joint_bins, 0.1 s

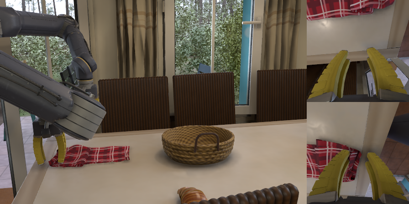R joints 58 0 -105 117 -163 113 172, 257 103 786, 0 0 -100, -100 -3 0, 47. L joints 91 63 -127 133 -136 76 -34, 370 335 861, 0 0 -100, -100 -4 0, 51. Camera 503 -939 1225, 11 97 -22, 99 -12 -2

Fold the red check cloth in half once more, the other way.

128 128 128 129 127 129 129 107 128 128 128 128 128 128 128 116
